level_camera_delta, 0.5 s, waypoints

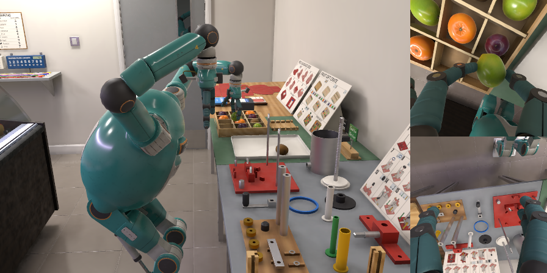R 2 321 1100, 0 100 0, 5 0 100, 126, tips 0 -75 146, 12 74 147, -12 74 147. L 134 525 1835, -4 100 8, 40 9 -91, 89, tips 0 50 145, 12 -9 143, -12 -103 128. Base. Camera 629, -1 33 94, 100 2 0

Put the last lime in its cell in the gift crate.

R500500500 L453503553501432501485t500490500i500511495m500500500 B500500500
